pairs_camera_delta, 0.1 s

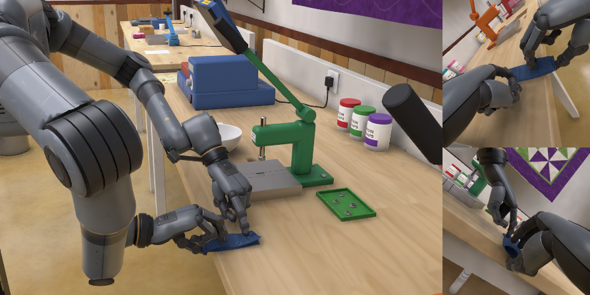R -22 194 882, 65 62 44, 71 -70 -7, 29, tips 17 23 123, 26 69 124, 6 68 124, -13 40 66. L 22 166 965, 8 96 28, -63 -17 75, 0, tips 35 -77 94, 29 -109 120, 6 -40 65, -13 -37 60. Camera 524, 0 -93 -38

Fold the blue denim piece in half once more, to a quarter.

R: position x=-2 y=-1 z=-2 grip=-6 thumb thumb_x=+0 thumb_y=+3 thumb_z=+0 index index_x=+0 index_y=-4 index_z=+0 middle middle_x=+0 middle_y=-5 middle_z=+0 ring ring_x=+0 ring_y=+0 ring_z=-1 | L: position x=-1 y=+3 z=+3 rotation rx=+0.9 ry=-0.3 rz=+0.6 thumb thumb_x=+0 thumb_y=+0 thumb_z=+1 index index_x=+0 index_y=+5 index_z=+2 middle middle_x=+0 middle_y=+0 middle_z=+0 ring ring_x=+0 ring_y=+0 ring_z=+0
